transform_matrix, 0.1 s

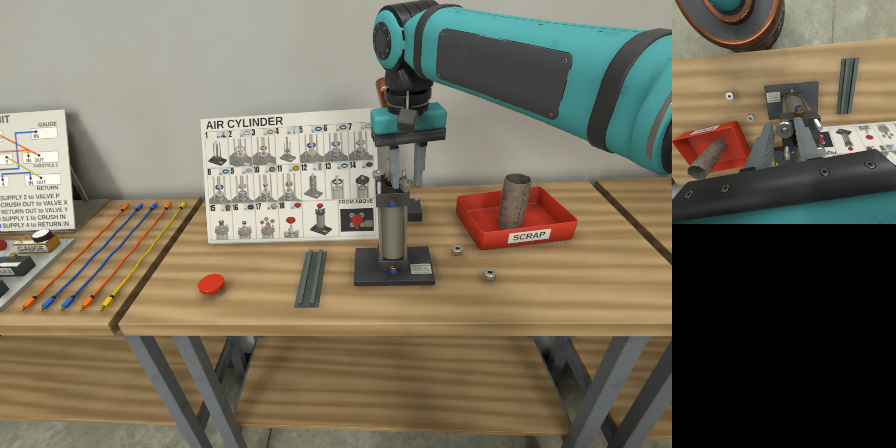R 548 122 226, 0 0 -100, 11 99 0, 28. Base. Camera -18 317 539, 83 -10 -56, -17 -98 -9
matrix: -0.994 0.108 0.002 0.548 0.108 0.994 0.002 0.122 -0.001 0.002 -1.000 0.226; gripper: 0.028
base: 0.000 0.000 0.000

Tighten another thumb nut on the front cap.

matrix: -0.873 -0.488 -0.001 0.548 -0.488 0.873 0.002 0.120 0.000 0.002 -1.000 0.226; gripper: 0.037
